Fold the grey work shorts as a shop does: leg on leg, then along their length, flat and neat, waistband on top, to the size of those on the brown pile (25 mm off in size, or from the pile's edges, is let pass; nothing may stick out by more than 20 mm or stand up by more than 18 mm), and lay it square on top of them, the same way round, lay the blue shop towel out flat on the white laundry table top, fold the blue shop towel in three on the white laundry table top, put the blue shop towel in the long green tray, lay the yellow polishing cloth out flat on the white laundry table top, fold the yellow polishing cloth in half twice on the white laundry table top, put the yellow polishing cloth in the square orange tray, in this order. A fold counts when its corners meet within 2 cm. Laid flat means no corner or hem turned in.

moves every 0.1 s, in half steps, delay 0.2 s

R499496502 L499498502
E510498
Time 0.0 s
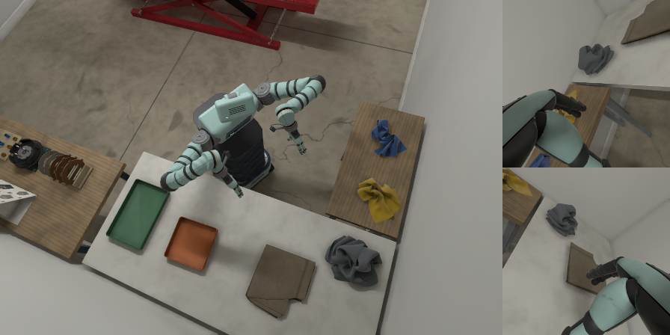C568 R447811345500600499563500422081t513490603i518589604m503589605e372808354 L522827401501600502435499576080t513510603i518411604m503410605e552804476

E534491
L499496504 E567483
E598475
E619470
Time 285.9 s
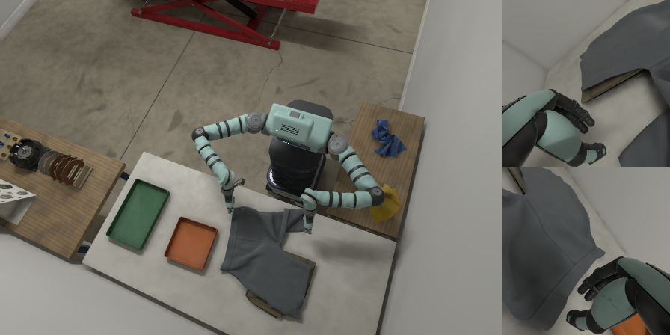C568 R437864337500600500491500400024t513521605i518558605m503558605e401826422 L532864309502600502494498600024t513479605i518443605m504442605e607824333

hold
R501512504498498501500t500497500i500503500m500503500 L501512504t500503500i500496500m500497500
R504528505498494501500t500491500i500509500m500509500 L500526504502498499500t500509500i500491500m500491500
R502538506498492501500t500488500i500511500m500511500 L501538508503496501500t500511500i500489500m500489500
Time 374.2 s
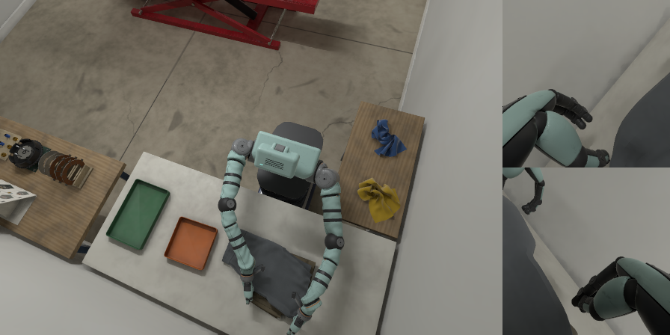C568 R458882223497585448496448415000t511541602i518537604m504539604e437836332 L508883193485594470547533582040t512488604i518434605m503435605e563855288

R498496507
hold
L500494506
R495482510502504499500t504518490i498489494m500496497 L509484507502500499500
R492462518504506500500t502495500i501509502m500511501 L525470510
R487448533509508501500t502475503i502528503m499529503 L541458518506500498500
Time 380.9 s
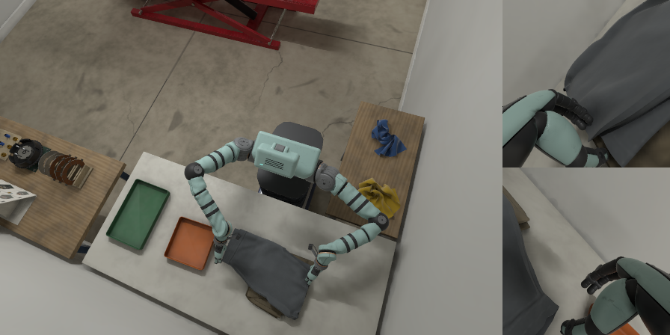C568 R426866276497600495462494408049t513509604i517570606m504570606e404799362 L534883251496600491549510587036t513486604i518437605m503436605e614846309

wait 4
L495500504t500494500i500505500m500505500
L491500505
Lt501493499i500505500m500505500
Lt501494499i500505500m500505500
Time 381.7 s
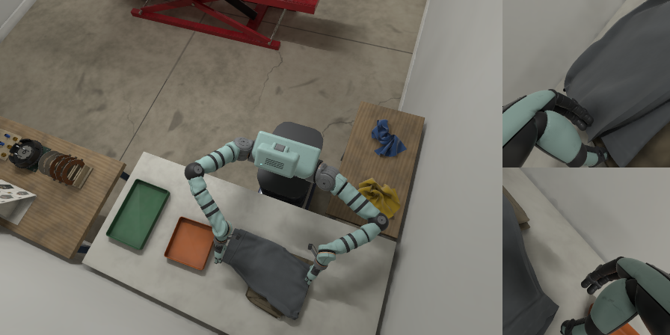C568 R426866276497600495462494408049t513509604i517570606m504570606e404799362 L533883251496600491549510587031t512483605i518439605m503438605e614847308

L499498503t500495500i500505500m500505500
Li500505500m500505500
Lt500497500i500506500m500505500
Lt500495500i500506500m500505500
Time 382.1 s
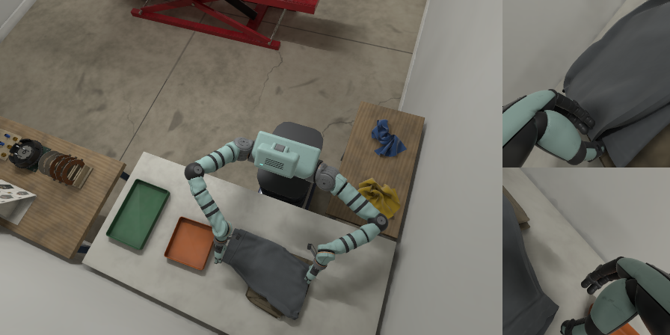C568 R426866276497600495462494408049t513509604i517570606m504570606e404799362 L533883251496599491549510587020t513476605i518444606m503444605e614847308

Lt500495500i500507500m500505500
Lt500495500i500508499m500506500
Lt500495500i500506499m500506500
Lt500494500i500503499m500506500
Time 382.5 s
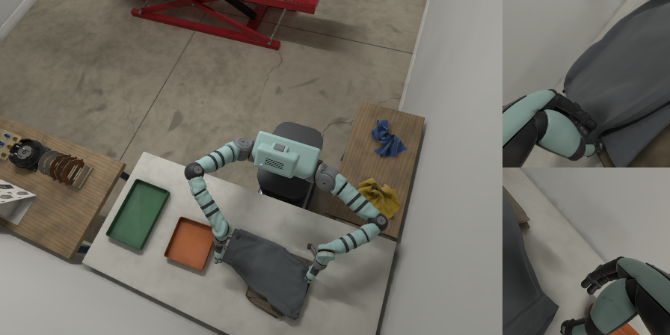C568 R426866276497600495462494408049t513509604i517570606m504570606e404799362 L532883251496599490549510587011t513472605i518447607m503450606e614847308

Lt500494500m500506500
Lt500493499m500506499
Lt500492499m500506499
Li500504499m500502499
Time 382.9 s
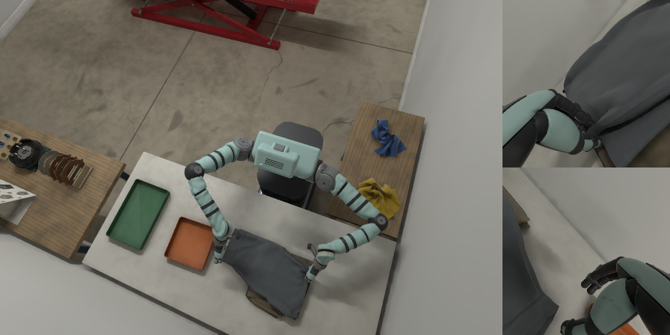C568 R426866276497600495462494408049t513509604i517570606m504570606e404799362 L533883251496599490549510587003t512468606i518448606m503457606e614847308

Lt502482493i499514495m501506496
Lt504470485i498522491m502511494
Lt505464478i498525488m502514492
Lt505468480
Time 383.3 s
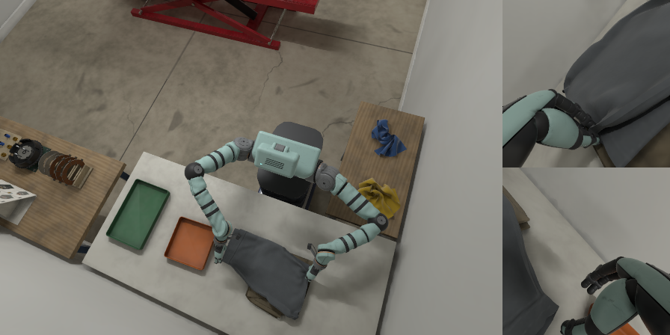C568 R426866276497600495462494408049t513509604i517570606m504570606e404799362 L533883251496599490549510587000t512463605i518451606m503460605e614847308

Lt505471482m501506496
hold
L501498502
L500494504
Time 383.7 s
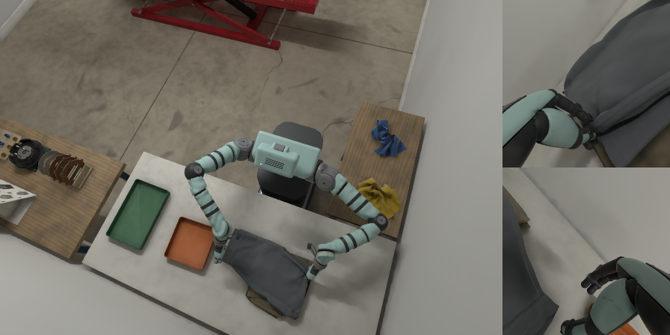C568 R426866276497600495462494408049t513509604i517570606m504570606e404799362 L532883251496599490549510587000t512458603i519451606m504468601e614847308

L501490508496500501500
L501488513493500503500
L502488516491500504500
L504492520488500507500
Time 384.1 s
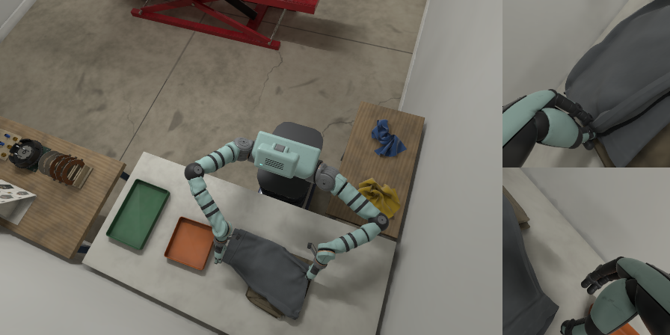C568 R426866276497600495462494408049t513509604i517570606m504570606e404799362 L533882252495599489549512586000t512458603i519451606m504468601e614846309

L505496519488500507500
L504498516491500505500
L502498510495500504500
L500496506
